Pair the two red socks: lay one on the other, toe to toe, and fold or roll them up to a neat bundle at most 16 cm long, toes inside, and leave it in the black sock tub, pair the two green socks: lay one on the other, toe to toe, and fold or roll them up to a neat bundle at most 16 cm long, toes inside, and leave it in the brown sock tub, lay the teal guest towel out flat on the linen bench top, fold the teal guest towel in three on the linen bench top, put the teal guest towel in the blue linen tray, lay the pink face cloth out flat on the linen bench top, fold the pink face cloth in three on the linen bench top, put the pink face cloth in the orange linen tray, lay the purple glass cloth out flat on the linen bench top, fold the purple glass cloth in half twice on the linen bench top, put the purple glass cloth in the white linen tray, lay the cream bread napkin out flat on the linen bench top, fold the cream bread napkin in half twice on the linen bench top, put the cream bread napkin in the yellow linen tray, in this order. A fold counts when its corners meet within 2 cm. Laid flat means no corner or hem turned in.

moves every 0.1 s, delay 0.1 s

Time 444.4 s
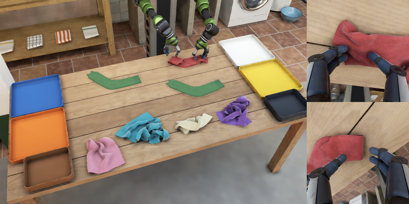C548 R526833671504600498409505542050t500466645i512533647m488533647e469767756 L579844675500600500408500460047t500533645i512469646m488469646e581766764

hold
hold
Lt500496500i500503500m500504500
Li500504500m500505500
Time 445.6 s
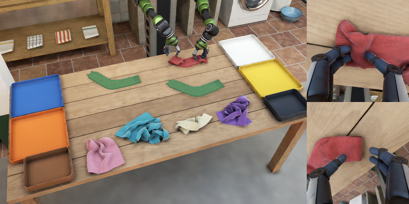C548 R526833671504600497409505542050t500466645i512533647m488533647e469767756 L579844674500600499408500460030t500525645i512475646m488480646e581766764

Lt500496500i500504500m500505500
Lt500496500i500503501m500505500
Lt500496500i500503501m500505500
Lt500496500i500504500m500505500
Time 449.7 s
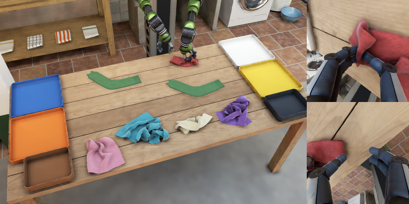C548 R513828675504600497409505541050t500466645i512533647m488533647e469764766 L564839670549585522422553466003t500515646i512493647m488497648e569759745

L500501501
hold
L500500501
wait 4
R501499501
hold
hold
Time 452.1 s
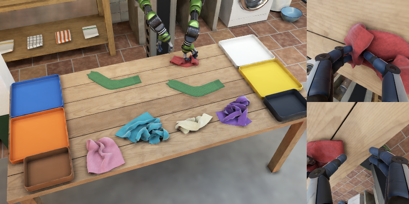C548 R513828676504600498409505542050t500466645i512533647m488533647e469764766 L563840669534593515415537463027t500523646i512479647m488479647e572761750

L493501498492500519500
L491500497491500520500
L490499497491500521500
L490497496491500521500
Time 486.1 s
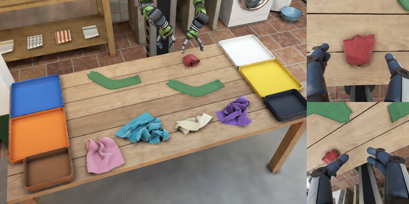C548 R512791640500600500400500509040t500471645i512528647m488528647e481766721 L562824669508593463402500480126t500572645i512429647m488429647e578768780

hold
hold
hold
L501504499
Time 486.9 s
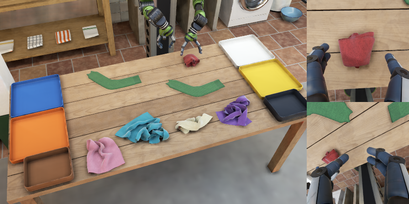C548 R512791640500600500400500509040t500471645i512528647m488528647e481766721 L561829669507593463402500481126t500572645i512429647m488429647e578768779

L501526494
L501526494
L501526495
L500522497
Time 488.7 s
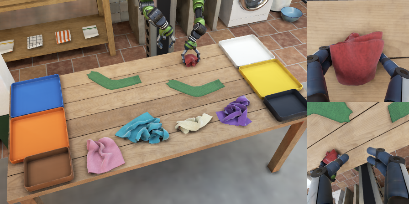C548 R512791640500600500400500509040t500471645i512528647m488528647e481766721 L561843666507593463402500481084t500551646i512449647m488449647e577767772

Lt500488500i500511500m500511500
Lt500488500i500512500m500511500
Lt500488500i500512500m500512500
Lt500488500i500512500m500512500
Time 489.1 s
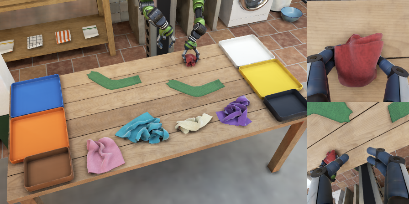C548 R512791640500600500400500509040t500471645i512528647m488528647e481766721 L561843666507593463402500481058t500537646i512462647m488462647e577767772

Lt500487500i500513500m500513500
Lt500487500i500513500m500513500
Lt500494499i500512499m500512499
Lt500494499i500507499m500507499
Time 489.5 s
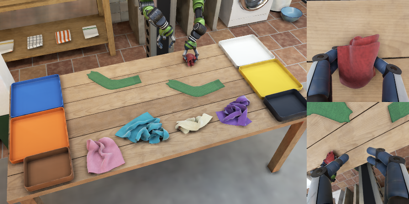C548 R512791640500600500400500509040t500471645i512528647m488528647e481766721 L561843666507593463402500481030t500523646i512476647m488475647e577767772

Lt500497499i500502499m500502499
Lt500493498i500503498m500503498
Lt500491497i500506498m500506498
Lt500491497i500507498
hold
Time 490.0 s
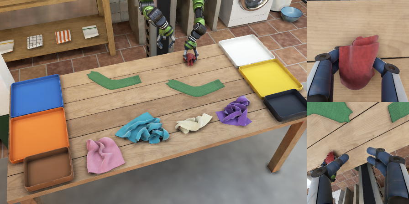C548 R512791640500600500400500509040t500471645i512528647m488528647e481766721 L561843666507593463402500481021t500519645i512480646m488480646e577767772

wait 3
L500494501
L500489501
L500481501
L500476501
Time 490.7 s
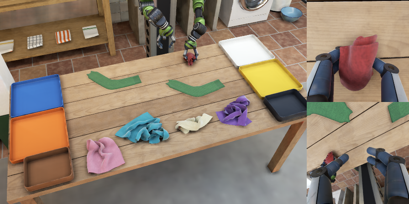C548 R512791640500600500400500509040t500471645i512528647m488528647e481766721 L561842665507593463402500481019t500517645i512481646m488482646e577767773

L500473501
L500472501
L500476501
L500482501
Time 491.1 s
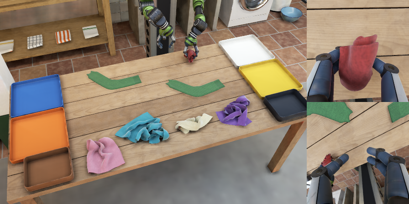C548 R512791640500600500400500509040t500471645i512528647m488528647e481766721 L561834666507593463402500481018t500517645i512481646m488482646e577768775

L500489501
hold
hold
hold
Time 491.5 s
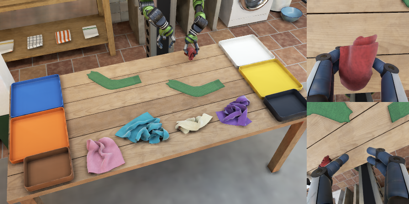C548 R512791640500600500400500509040t500471645i512528647m488528647e481766721 L561830666507593463402500481018t500517645i512481646m488482646e577768775

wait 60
L506491501500498500500
L512481502500495500500
L521469503500491500500
L528461504500489500500
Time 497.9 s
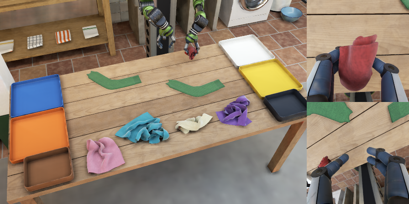C548 R512791640500600500400500509040t500471645i512528647m488528647e481766721 L562827666508593464402500479018t500517645i512481646m488482646e578768776

L534457505500487500500
L537456507500486500500
L540459508500484500500
L543462510500484500500
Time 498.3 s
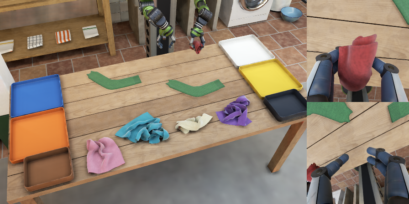C548 R512791640500600500400500509040t500471645i512528647m488528647e481766721 L572815667512593465406500467018t500517645i512482646m488482646e578768779

L546464512499484499500
L548466513499484499500
L549469515499484499500
L550472516499484499500
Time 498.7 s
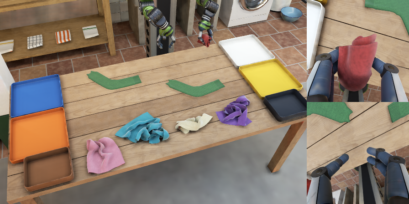C548 R512791640500600500400500509040t500471645i512528647m488528647e481766721 L587803670518593467413499451018t500517644i512482646m488482646e578768781

L551475516499484499500
L552477517499484498500
L552480518500484498500
L552482519500485498500
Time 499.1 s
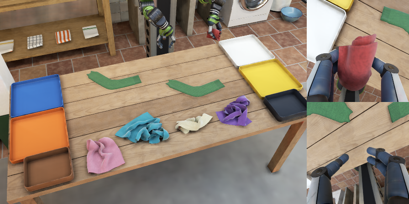C548 R512791640500600500400500509040t500471645i512528647m488528647e481766721 L603795675524592469423499436018t500517644i512482646m488482646e579768783

L550485519500486499500
L546488517499488499500
L538492515499490499500
L529495512500492499500
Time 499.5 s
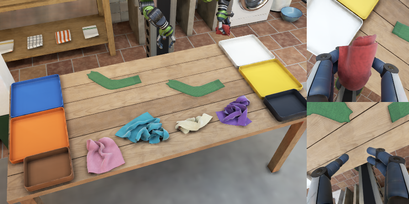C548 R513791640500600500400500509040t500471645i512528647m488528647e481766721 L619790681529592473434499425017t500516644i512482646m488482646e579768782

L518497508500495499500
hold
hold
hold
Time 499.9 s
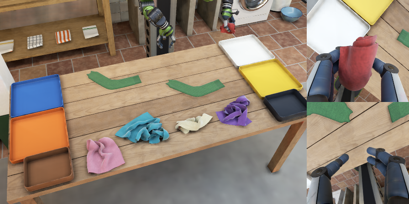C548 R513791640500600500400500509040t500471645i512528647m488528647e481766721 L627789684532591475439500421017t500516644i512482646m488482646e580768782

hold
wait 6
B501500499
B502501498
R500499501 B503502496
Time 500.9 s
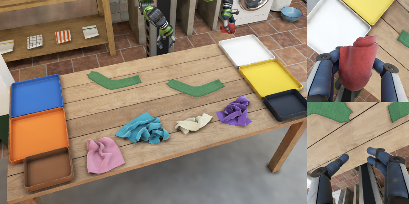C548 R512791640500600500400500509040t500471645i512528647m488528647e481766721 L627789684532591475439500421017t500516644i512482646m488482646e580768782

B505502494
B506502493
B507503492
B508503491
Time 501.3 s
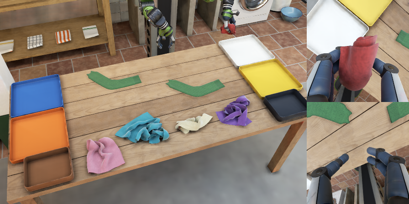C548 R512791639500600500401500511040t500471645i512528647m488528647e481766720 L627789681532591475438500422017t500516644i512482646m488482646e581768779

B508503491
B508504490
B509504489
B510504489
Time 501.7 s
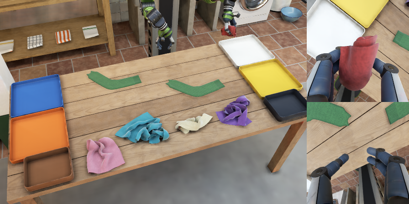C548 R510791636500600500401500514040t500471645i512528647m488528647e482766718 L627789675531591474435500424017t500516644i512482646m488482646e584768775

B510504489
B509504489
B509504490
B508504490
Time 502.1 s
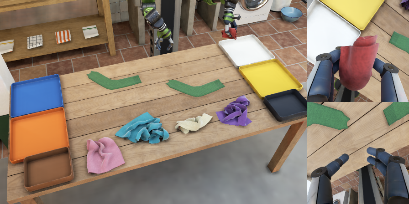C548 R509791633500600500401500517040t500471645i512528647m488528647e484766717 L627789668530591473433500426017t500516644i512482646m488482646e587768770

B508503491
B507502492
B506502493
B504502494
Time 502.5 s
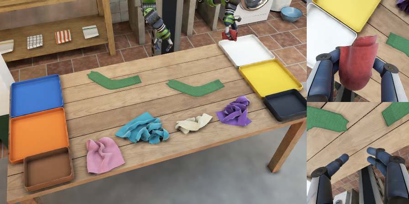C548 R508791631500600500402500520040t500471645i512528647m488528647e485766715 L626789663529591472431500428017t500516644i512482646m488482646e590768765

B503502496
B502501498
hold
B501500499
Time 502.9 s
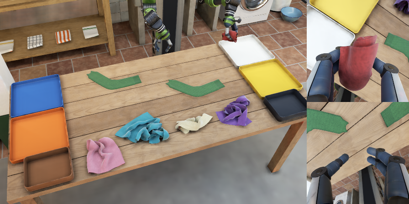C548 R507791630500600500402500521040t500471645i512528647m488528647e485766715 L626789660529591471430500429017t500516644i512482646m488482646e591768763

B502501498
B503502496
B504502495
B506502494
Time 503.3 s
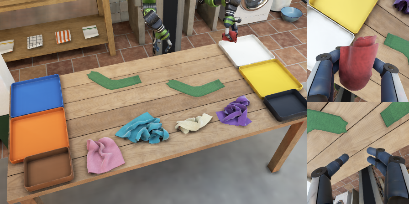C548 R506791630500600500402500522040t500471645i512528647m488528647e485766714 L626788659529591471429500429017t500516644i512482646m488482646e591768762

B507502493
B507503491
B508504490
B509504490
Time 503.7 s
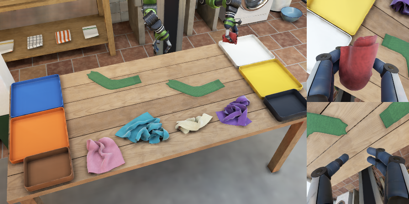C548 R505791628500600500403500524040t500471645i512528647m488528647e486766713 L625789655528591471428500431017t500516644i512482646m488482646e593768759

B509504490
B509504489
B509504488
B509504489
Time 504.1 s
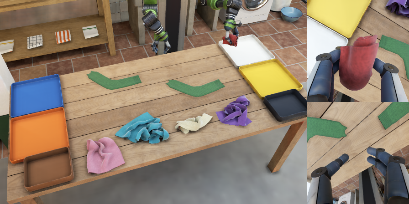C548 R504791626500600500404500527040t500471645i512528647m488528647e487766711 L624789648527591470426500433017t500516644i512482646m488482646e595768753

B509503490
B509503490
B508503490
B507503491
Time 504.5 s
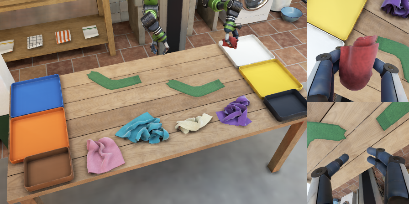C548 R502791623500600500405500530040t500471645i512528647m488528647e488766709 L623789642526591469424500436017t500516644i512482646m488482646e597768748

B506503493
B505503494
B504502496
B503501497
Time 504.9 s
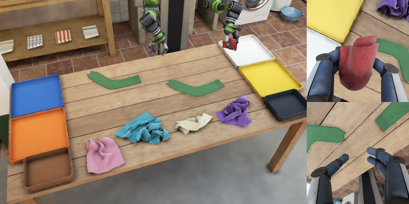C548 R500791622500600500405500533040t500471645i512528647m488528647e488766708 L622789638525591468422500437017t500516644i512482646m488482646e599768744

hold
B501500499
B501500499
B503501497
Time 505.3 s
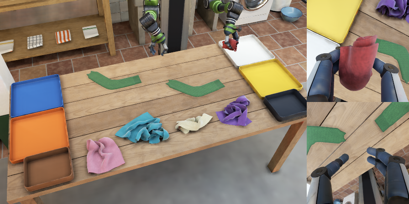C548 R500791621500600500406500533040t500471645i512528647m488528647e488766707 L622789636525591468422500438017t500516644i512482646m488482646e599768743

B504502495
B505502494
B506503493
B507503492
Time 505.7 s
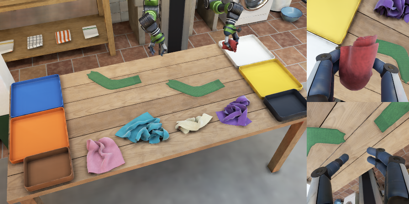C548 R499791620500600500406500534040t500471645i512528647m488528647e489766707 L621789634525591468421500439017t500516644i512482646m488482646e600768741

B508503491
B509503490
B509504489
B509504489
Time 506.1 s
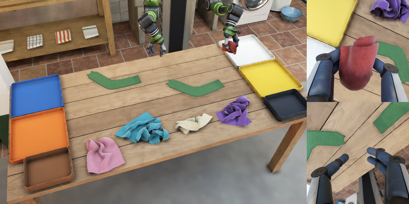C548 R497791618500600500407500537040t500471645i512528647m488528647e489766705 L620788629524591467419500441017t500516644i512482646m488482646e602768736

B509504489
B509504489
B509504489
B509504490
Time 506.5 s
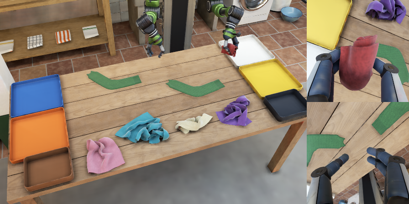C548 R495791616500600500408500540040t500471645i512528647m488528647e490766703 L618789622523591466417500444017t500516644i512482646m488482646e603768730

B508503491
B507503492
B506503493
B505502494
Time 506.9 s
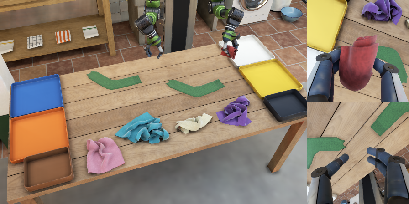C548 R493791614500600500410500543040t500471645i512528647m488528647e491766701 L616789617522591466416500446017t500516644i512482646m488482646e605768725

B504501495
B503501497
hold
B501501499
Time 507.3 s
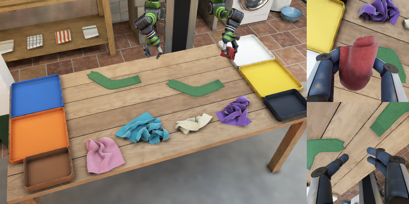C548 R492791613500600500410500544040t500471645i512528647m488528647e491766700 L615789614521591465415500447017t500516644i512482646m488482646e605768723

B501501498
B503501497
B504501495
B505502494
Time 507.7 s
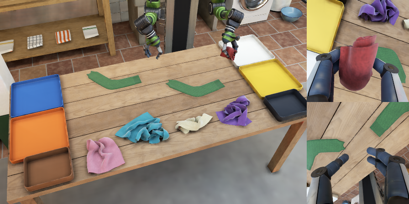C548 R492791613500600500410500544040t500471645i512528647m488528647e491766700 L615788613521591465415500448017t500516644i512482646m488482646e606768722

B506503493
B507503492
B508503491
B509504490
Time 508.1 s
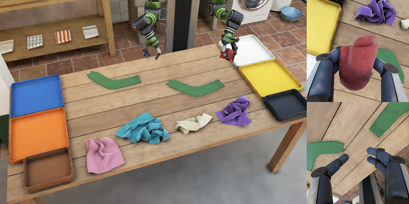C548 R490791612500600500411500546040t500471645i512528647m488528647e491766699 L613789609520591465414500450017t500516644i512482646m488482646e606768718

B509504489
B509504489
B510504489
B510504489
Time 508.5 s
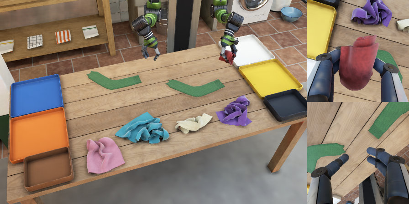C548 R488791610500600500413500549040t500471645i512528647m488528647e492766697 L611789603519591464412500453017t500516644i512482646m488482646e607768712

B509504489
B508503490
B508503491
B507503492
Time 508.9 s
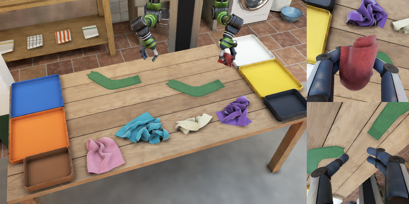C548 R486791608500600500415500552040t500471645i512528647m488528647e492766695 L608789597518591464410500455017t500516644i512482646m488482646e608768706

B506503492
B505502494
B504502495
B503501497
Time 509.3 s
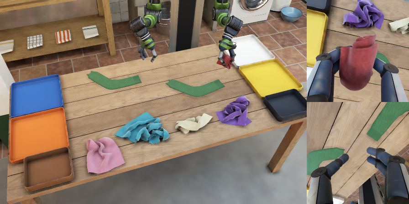C548 R484791607500600500416500554040t500471645i512528647m488528647e493766693 L606789593517591463409500458017t500516644i512482646m488482646e609768702

hold
B501500499
B502501497
B503501497
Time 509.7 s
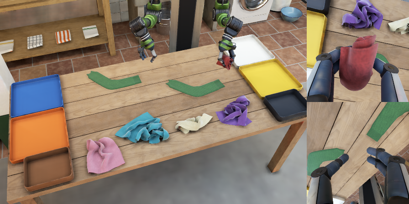C548 R483791606500600500416500555040t500471645i512528647m488528647e493766693 L605789592517591463409500458017t500516644i512482646m488482646e609768701

hold
hold
hold
hold
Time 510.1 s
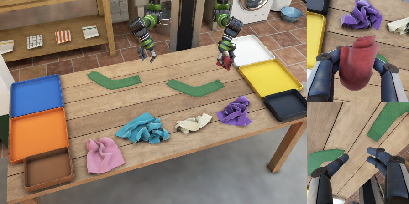C548 R483791606500600500416500555040t500471645i512528647m488528647e493766692 L605789591517591463409500459017t500516644i512482646m488482646e609768700

hold
hold
hold
hold
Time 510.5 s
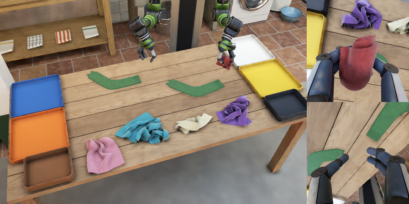C548 R483791606500600500416500555040t500471645i512528647m488528647e493766692 L605788591517591463409500459017t500516644i512482646m488482646e609768700

R500503501e500504499 L500503501e500504499
R500510502e500511500 L500510502e500511499
R500519502e500519500 L500519502e500519500
R500527501e500525501 L500527501e500524501
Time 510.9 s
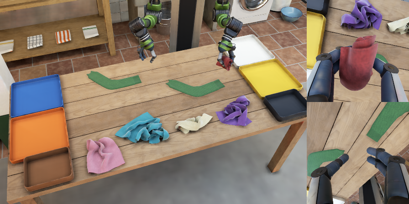C548 R483792606500600500416500555040t500471645i512528647m488528647e493767692 L605790591517591463409500459017t500516644i512482646m488482646e609769700

R500532501e500527501 L500532501e500527501
R500532501e500528501 L500532501e500528501
R501529501e500528500 L500529501e500528500
R501527501e500528499 L501527501e500528499
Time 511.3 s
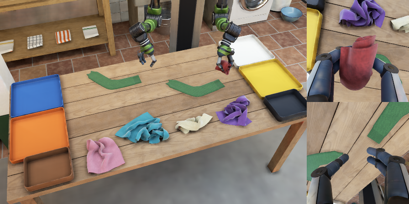C548 R483801606500600500416500555040t500471645i512528647m488528647e493776693 L605799591517591463409500459017t500516644i512482646m488482646e609777700

R501527501e500528499 L501527501e500528499
R500527501e500528499 L501527501e500528499
R500526501e500528499 L500525501e500528498
R500520501e499526497 L500520501e500527497
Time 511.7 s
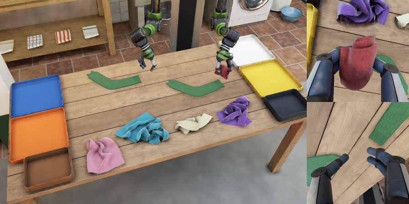C548 R483811606500600500416500555040t500471645i512528647m488528647e493785693 L605808591517591463409500459017t500516644i512482646m488482646e609786700

hold
hold
hold
hold
